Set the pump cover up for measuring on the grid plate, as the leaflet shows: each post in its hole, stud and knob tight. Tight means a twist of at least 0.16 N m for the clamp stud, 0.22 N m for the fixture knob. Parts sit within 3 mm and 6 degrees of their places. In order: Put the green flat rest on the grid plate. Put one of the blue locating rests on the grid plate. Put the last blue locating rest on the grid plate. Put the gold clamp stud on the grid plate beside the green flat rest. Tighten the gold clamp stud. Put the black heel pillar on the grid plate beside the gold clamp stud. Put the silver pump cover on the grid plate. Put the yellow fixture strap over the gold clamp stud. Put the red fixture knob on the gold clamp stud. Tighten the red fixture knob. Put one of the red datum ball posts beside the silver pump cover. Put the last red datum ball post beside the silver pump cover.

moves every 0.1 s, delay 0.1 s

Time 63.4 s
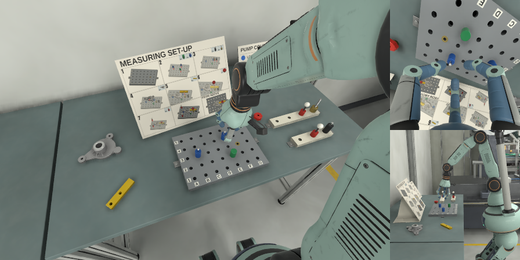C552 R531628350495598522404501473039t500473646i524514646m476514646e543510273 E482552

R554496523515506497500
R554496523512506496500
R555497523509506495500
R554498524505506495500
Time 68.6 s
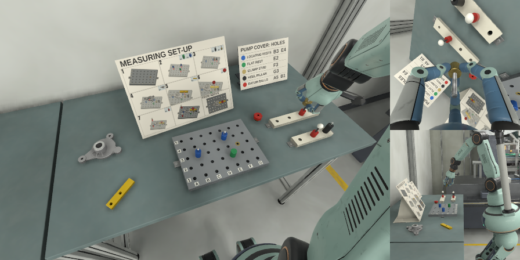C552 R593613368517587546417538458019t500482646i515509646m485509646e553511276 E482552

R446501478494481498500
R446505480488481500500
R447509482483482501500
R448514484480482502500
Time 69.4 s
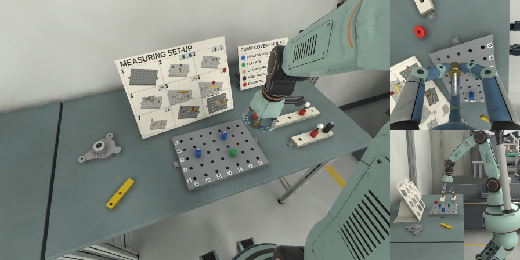C552 R548623351501599513453512413019t500482646i515509646m485509646e546509271 E482552

R479531499490491500500
R487529501494493500500
R493524502497496500500
R497520501499498500500
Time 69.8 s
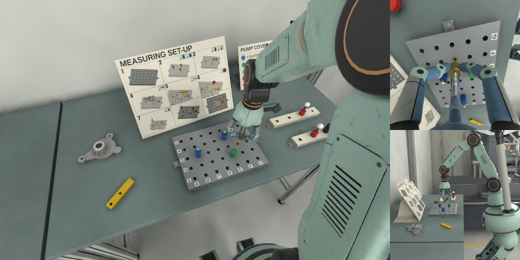C552 R540636350500600500464500407019t500482646i515509646m485509646e544515285 E482552

R499513500
R500505500
hold
R500500500
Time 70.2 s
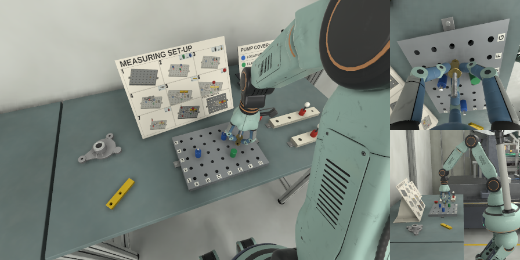C552 R540641350500600500465500406019t500482646i515509646m485509646e543517289 E482552

hold
R500501500
R500503499500500501500
R500505499
R500505500i485491491m515489491
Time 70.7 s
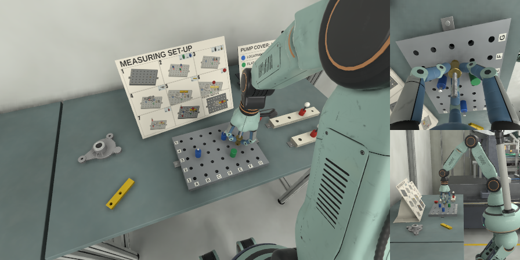C552 R540642350500600500465500406019t500482646i515509646m485509646e543517290 E482552

R500505500
R500505500
R500503500
hold
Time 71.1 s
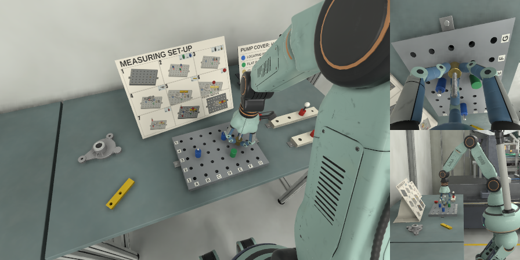C552 R540644350499600500465500406019t500482646i515509646m485509646e543518291 E482552

hold
R499501500500509500500t500519490i478488486m522485485
R499501500500521500500t500522488i474485482m526483481
R500501500499536500500
R500501500499549500500i474485481m526482481
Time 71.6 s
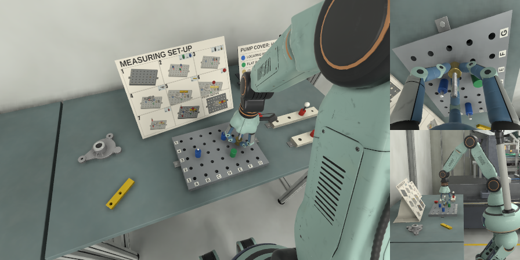C552 R539644350499600500451500413018t500482646i515508646m485509646e543518291 E482552

R499501500499555500500
R499501500500556500500
R500501501500556500500
R500500501499555500500
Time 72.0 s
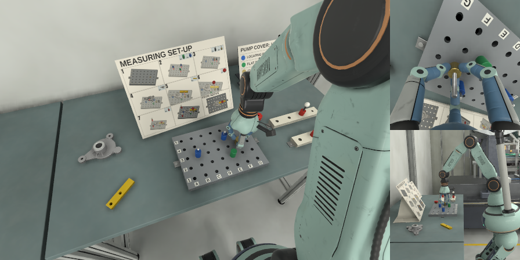C552 R539645350500600500403500474018t500482646i515508645m485509646e543518291 E482552

R500500500499556500500
R500501500500556500500
R500500500500555500500
R500500500500556500500
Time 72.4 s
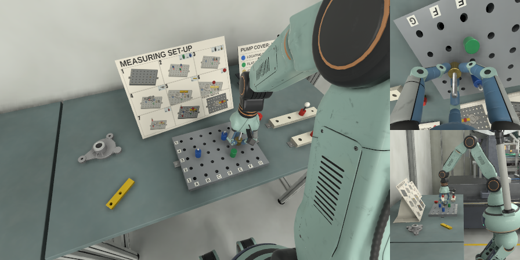C552 R539645350500600500417501555018t500482646i515508645m485509646e543518292 E482552

R500501500500556501500
R501500500500555501500
R501500500500556500500
R500500500500556500500
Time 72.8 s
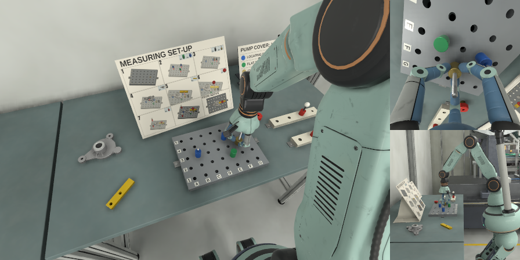C552 R539645350500600500486500599018t500482646i515508645m485509646e543518292 E482552

R500500500500556500500
R500500500500555500500
R500500499500556500500
R500500499500556500500
